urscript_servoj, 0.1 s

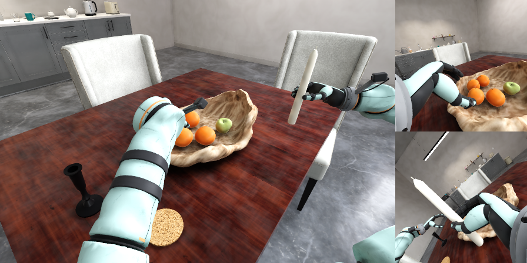R joints 56 24 -42 87 -79 27 -153, 520 118 271, -36 93 1, 93 36 2, 15, tips 13 22 104, 18 50 105, 4 50 105. L joints 2 61 15 112 61 -50 74, 526 442 213, 55 -42 -73, -79 -54 -28, 58, tips 13 -4 104, 17 -74 106, 3 -75 105. Torso joints 224. Camera 39 430 496, 82 -7 -56, -8 -100 0
servoj([0.9716, 0.4219, -0.7353, 1.5271, -1.3726, 0.4702, -2.6765]) # right
rq_move(207) # right
set_thumb([0.013, 0.022, 0.104]) # right
set_index([0.018, 0.050, 0.105]) # right
set_middle([0.004, 0.050, 0.105]) # right
servoj([0.0409, 1.0694, 0.2629, 1.9479, 1.0653, -0.8681, 1.2986]) # left
rq_move(71) # left
set_thumb([0.013, -0.004, 0.104]) # left
set_index([0.017, -0.074, 0.106]) # left
set_middle([0.003, -0.075, 0.105]) # left
set_torso([0.224])

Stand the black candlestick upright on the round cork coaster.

servoj([0.9723, 0.4220, -0.7356, 1.5269, -1.3731, 0.4694, -2.6750]) # right
rq_move(254) # right
set_thumb([0.013, 0.032, 0.102]) # right
set_index([0.018, 0.045, 0.104]) # right
set_middle([0.004, 0.045, 0.103]) # right
servoj([-0.1481, 0.9753, 0.4353, 2.0037, 1.0486, -0.7554, 1.2940]) # left
set_index([0.018, -0.074, 0.106]) # left
